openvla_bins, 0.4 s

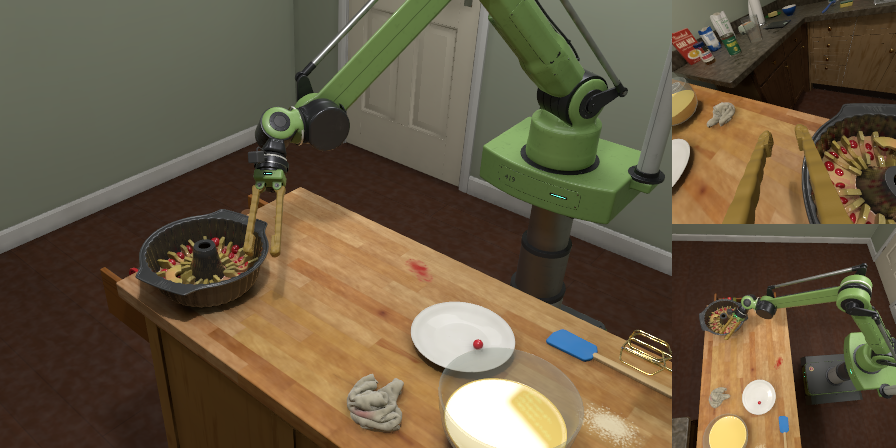R -144 47 1347, -7 94 -32, -99 -4 12, 34. Camera 1798, 1 -84 -54

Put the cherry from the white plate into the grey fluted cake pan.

200 144 116 126 127 131 92
